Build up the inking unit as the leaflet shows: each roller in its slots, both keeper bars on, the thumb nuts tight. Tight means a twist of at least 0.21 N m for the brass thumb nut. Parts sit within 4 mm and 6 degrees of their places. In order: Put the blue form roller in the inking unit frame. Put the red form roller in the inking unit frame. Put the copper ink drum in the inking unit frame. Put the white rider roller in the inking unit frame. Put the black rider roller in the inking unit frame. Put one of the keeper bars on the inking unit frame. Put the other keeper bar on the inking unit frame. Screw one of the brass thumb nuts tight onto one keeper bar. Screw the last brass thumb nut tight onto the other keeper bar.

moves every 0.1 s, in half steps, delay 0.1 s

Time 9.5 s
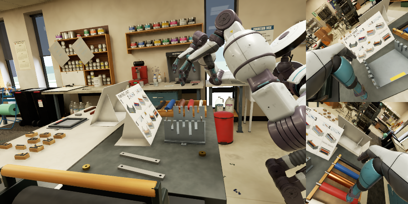C513 R559524585500600500404500528119t521487652i530630654m506630655e640547641 L551528449500600500596500472119t521514652i530370654m506370654e604561374

hold
R496506502t500503501i500497501m500496500 L498500495
R490516506t500507501i500493501m500493500e507498508 L498500487e517490482
R480532511t500510501i500490501m500490500e521492519 L493500475e529482466
R469550519499500497500t500510500i500490500m500490500e532486529 L489500462e542474455
R457566526t500510500i500491500m500489500e539482533 L486500451e549474450
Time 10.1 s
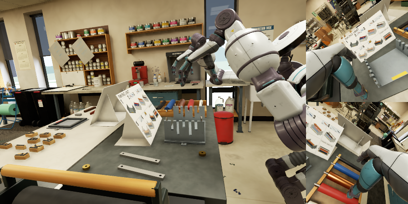C513 R556529587500600500404500528104t522496653i530620655m506621654e641547643 L550528445500600500596500472119t521514652i530370654m506370654e607559371

R447576532498500496500t500510500i500490500m500489500e531494527 L485500450e550474452
R444584535t500511500i500490500m500489500e515518513 L487500458e543476460
R444588535497500498500t500511500i500490500m500490500e504538505 L491500472e536480470
R444588535498500499500t500511500i500490500m500490500e500542500 L495500485
R444586535499500497500t500504500i500496500m500499500e498540496 L497500494
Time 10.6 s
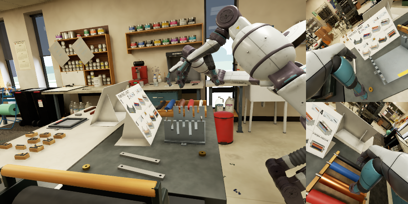C513 R542550595505600498404505528071t522512653i530604655m506604654e647548648 L547528435500600500596500472119t521514652i530370654m506370654e618552360

R446584531499500497500t500507500i500495500m500497500e496534495
R450576527t500499500i500499500e493534492
R463558520500500500500t500502500i500496500m500495500e495530493
R476538514t500502500m500499500e498516496
R488520509t501516498i500489498m500496499
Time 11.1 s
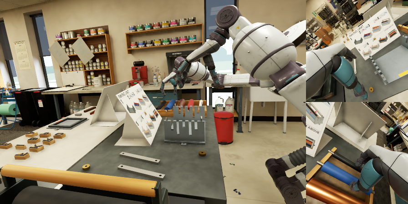C513 R530568602507600498404508528060t522517653i530597655m506598655e645557646 L546528435500600500596500472119t521514652i530370654m506370654e619552359

Rt500501500i500499500m500498500
R500500500500500500500t500502500i500499500m500498500
Rt499494501i500504501
Ri500502500
R502506501
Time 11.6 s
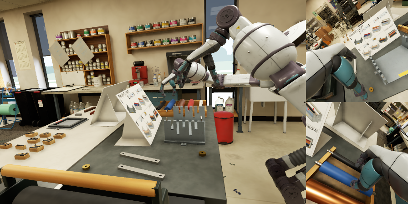C513 R529570603507600498404507528053t521522653i530594655m506596654e645558646 L546528435500600500596500472119t521514652i530370654m506370654e619552359

R502514501
R503530499
R505548498
R506562497 L500500500
R504562498
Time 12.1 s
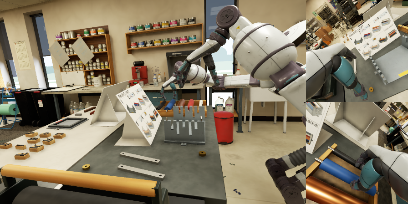C513 R530579602507600498404507528055t521520654i530595655m506596654e647563647 L546528435500600500596500472119t521514652i530370654m506370654e619552359

R504554498
R503542499t500501500
R503534499t500505500i500496500m500496500e510512506
R502526501t500508500i500493500m500493500
R502516501t500505500i500490500m500490500
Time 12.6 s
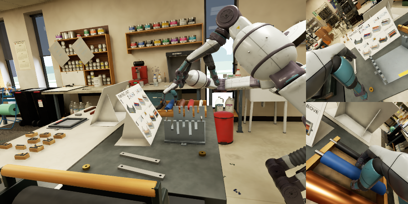C513 R531590602507600498404507528047t521525654i530592655m506592654e650568648 L546528435500600500596500472119t521514652i530370654m506370654e619552359

Rt500505500i500499500m500499500
Rt500506499i500496499m500499499
Rt502519495i500488497m500495498
Rt503531491i500479495m500489497
Rt503532490i500477494m500488497
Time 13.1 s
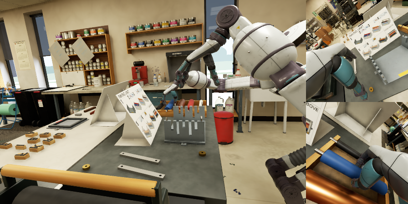C513 R531591602507600498404507528042t521528653i530590655m506591654e650568648 L547528435500600500596500472119t521514652i530370654m506370654e619552359

Ri499476494m500487497
R500494500
R500484500t503532491
R501460494
R504428484
R509414459501500503500t503530491i500479495m501489497
R514416427t503529492i500480495m501490497e470462480
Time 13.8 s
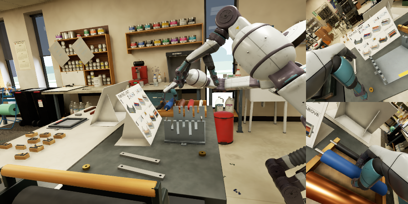C513 R531582600507600498404507528041t521528653i529589655m505590655e647564647 L546528435500600500596500472119t521514652i530370654m506370654e619552360

R517428406t502528492e463464472
R516432403502500501500t502527493i500481496e460464468
R517440401e457470462
R518448400499500502500e456474459
R518454395499500502500t502526493i499482495m500491497e457476457
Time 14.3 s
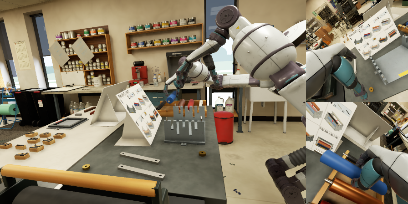C513 R535566576505600498404505528041t521528653i530589655m506590655e637556638 L546528435500600500596500472119t521514652i530370654m506370654e619552359

R517464393i499483495e454480451
R518474388502500501500t502525493e454484447
R519484386i500483496e455486442
R520490387502500501500t502527493i500481496m500490497e461468448
R520492387t503529492i500480495e464456450
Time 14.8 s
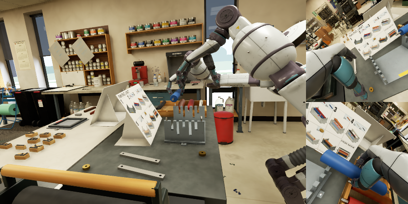C513 R539560551504600499404504528041t521528653i530589655m506590655e627553627 L546528435500600500596500472119t521514652i530370654m506370654e619552359

R519492389499500502500t503530492e467442449
R519494389499500502500e470446448
R519494389501500503500t502529492e472440445
R519494389e470442435
R519498389e474436432
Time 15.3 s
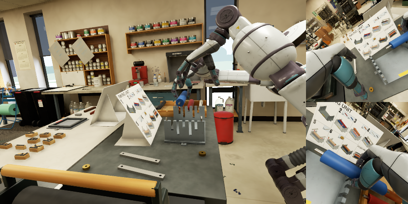C513 R544560521502600499404502528041t521528653i530589655m506590655e618539612 L546528435500600500596500472119t521514652i530370654m506370654e619552360

R519504389499500502500e479426431
R519516398e484438436
R516524410e481472436
R512526433499500502500e483496449
R508520458e488506468
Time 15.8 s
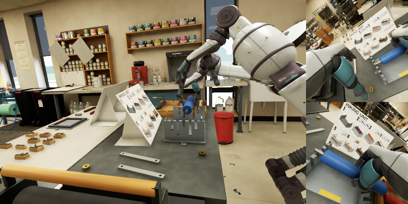C513 R549564494501600500404501528041t521528653i530589655m506590655e612525594 L546528435500600500596500472119t521514652i530370654m506370654e619552360

R504506481e495506485
R503500495e499500497
R503494499e500500500
Re500500500
hold
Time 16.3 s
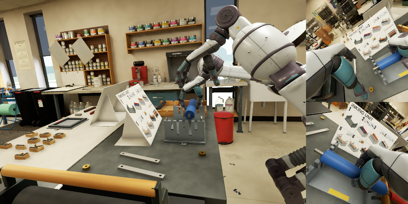C513 R550567488500600499404500528041t521528653i530589655m506590655e610526590 L546528435500600500596500472119t521514652i530370654m506370654e619552359

hold
R502496501
R502502501
R502510501500498500500
R502520501
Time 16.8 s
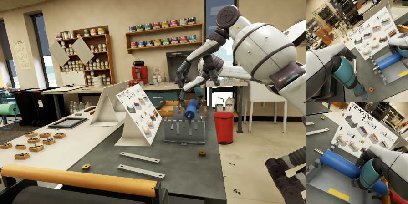C513 R550568488500600499404500528041t521528653i530589655m506590655e610528590 L546528435500600500596500472119t521514652i530370654m506370654e619552359

R502528501
R502534501e498518503
R500540500e498518503
R500550500e498522503
R502558501e499528506
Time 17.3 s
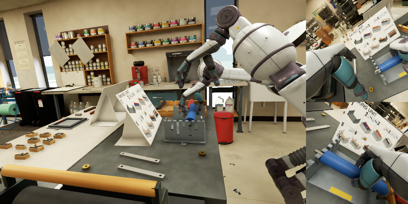C513 R550578488500600499404501527041t522528653i530589655m506589654e610533591 L546528435500600500596500472119t521514652i530370654m506370654e619552360

R502554501e499530506
R501542503e498528503
R502528501e499516502
R502522501t501522495i499485497m501492498e501506503
Rt500507499i500495499m500497499e501502503
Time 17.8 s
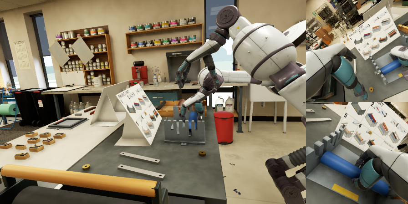C513 R550590488501600500404501527041t521528653i530589655m506590654e609539592 L546528435500600500596500472119t521514652i530370654m506370654e619552359

R502498501t500499500i500501500m499500500
Rm500501500
Ri500501500
Rt500500499m500501500
Rt500498500i500503500m500503500
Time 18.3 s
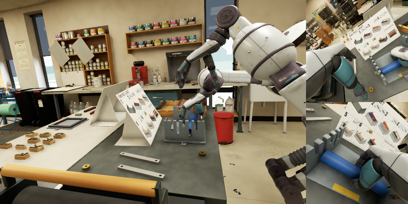C513 R550591488500600499404500527046t521525653i530592655m506592655e609539592 L546528435500600500596500472119t521514652i530370654m506370654e619552359

R500500500t500496500i500504500m500505500
R500498500m500503500
R500488500i500500499m500500499
R500472500i500499500m500498500
R501446503
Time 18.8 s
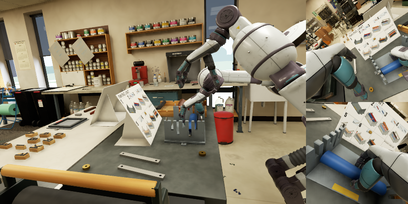C513 R550588488500600499404501527052t521522653i530594654m506595654e609538592 L546528435500600500596500472119t521514652i530370654m506370654e619552359

R503426511501500503500e506460506
R510422540e518452533
R516430569502500504500
R520436590502500505500t500501500
R524446599502500505500
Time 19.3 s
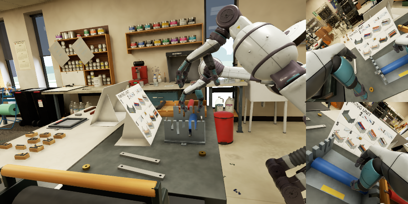C513 R553570500497600500404497527052t521522653i530594655m506594655e615528603 L547528435500600500596500472119t521514652i530370654m506370654e620552359

R523446601502500505500e550474590
R523452601502500504500e554476588
R524466603504500505500e556490587
R526484609502500504500e563502591
R526502612502500505500e570510595
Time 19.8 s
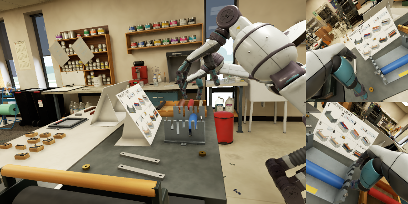C513 R558560525491600502404491527051t522522653i530594655m506594655e626525622 L547528435500600500596500472119t521514652i530370654m506370654e619552359

R527510614502502505500e577516592
R528520613502502505500e580524587
R527522610502500504500e583530584
R527522610504500505500e588532580
R526522612503500506500e595530575
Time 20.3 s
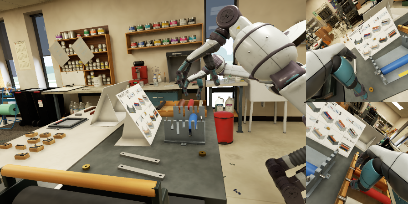C513 R565563554486599503405486527051t522522653i530594655m506594655e647530646 L547528435500600500596500472119t521514652i530370654m506370654e619552359

R526522612502500505500e604528573
R527522610502500505500e606526565
R525520602e600524555
R520518590502500504500e590522544
R515514566e565516528
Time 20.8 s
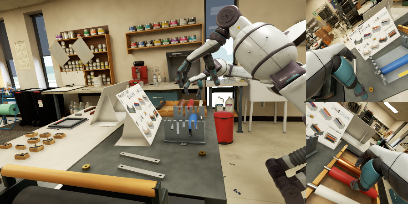C513 R572569583481598505406481527051t522522653i530594655m506594655e674537664 L547528435500600500596500472119t521514652i530370654m506370654e619552359

R510508540501502503500
R504502518
hold
R500500500
hold
R500500500
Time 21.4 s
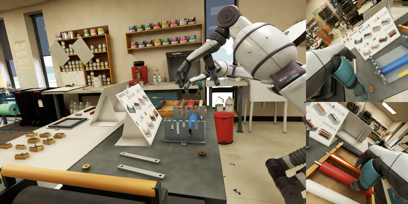C513 R574570590480598506406479527051t522522653i530594655m506594655e684540668 L546528435500600500596500472119t521514652i530370654m506370654e619552359

R497508501
R497520501
R493538501
R489552503
R489560503498498499500e500522500
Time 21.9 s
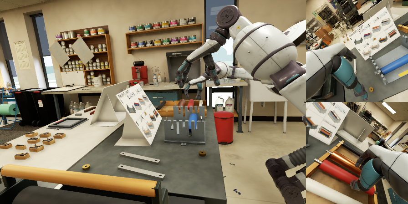C513 R573576590480598506406479527051t522522653i530594655m506594655e683542668 L547528435500600500596500472119t521514652i530370654m506370654e619552359

R489558503e502518501
R490548501
R493538501t500501500i500497500m500498500
R495530502t500505500i500494500m500494500
R497524501t500508500i500491500m500491500
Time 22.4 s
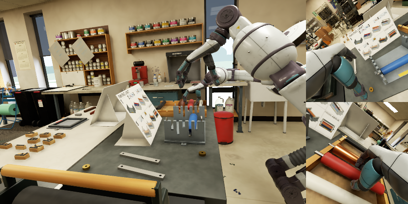C513 R570589591480598505406480527049t522523653i530592655m506592655e683547668 L546528435500600500596500472119t521514652i530370654m506370654e619552359

Rt500510500m500494500
R500504500t500501499i500497499m500499499
Rt501512497i499490497m500495498
Rt502525493i499482495m501491497
Rt503530491i500479494m501489496
